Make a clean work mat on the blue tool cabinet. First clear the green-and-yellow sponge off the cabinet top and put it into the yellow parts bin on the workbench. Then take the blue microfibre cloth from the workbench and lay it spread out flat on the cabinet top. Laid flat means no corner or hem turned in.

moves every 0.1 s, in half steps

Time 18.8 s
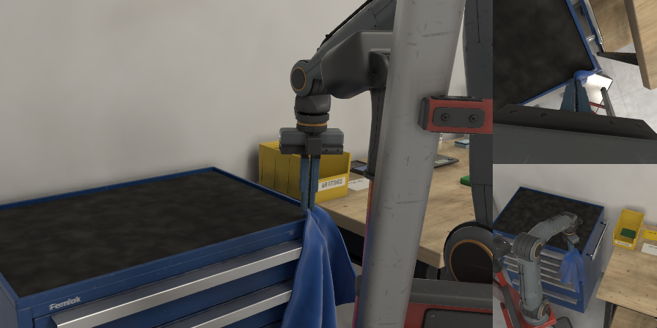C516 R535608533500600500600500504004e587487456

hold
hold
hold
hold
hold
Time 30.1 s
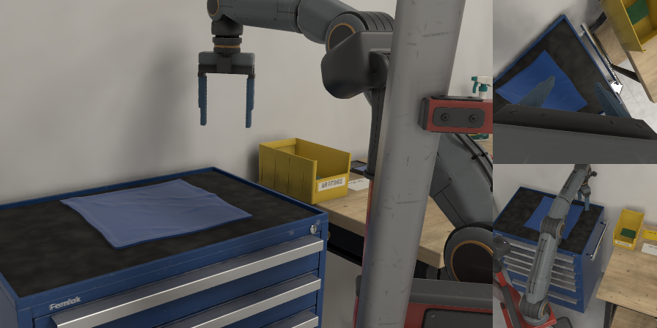C516 R489574585500600500599500487100e552517501

hold
hold
hold
hold
hold
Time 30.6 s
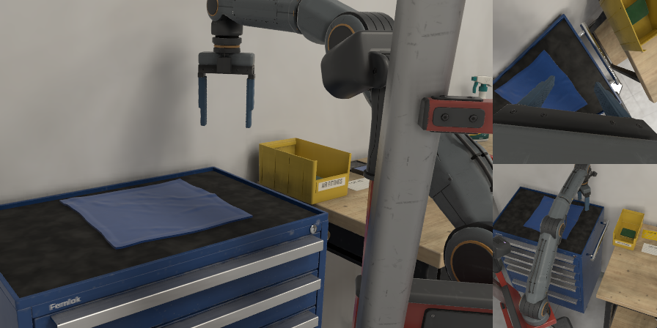C516 R489574585500600500599500487100e552517501

hold
hold
hold
hold
hold
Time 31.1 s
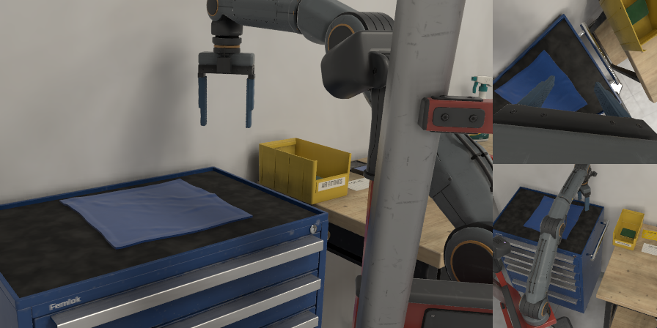C516 R489574585500600500599500487100e552517501

done
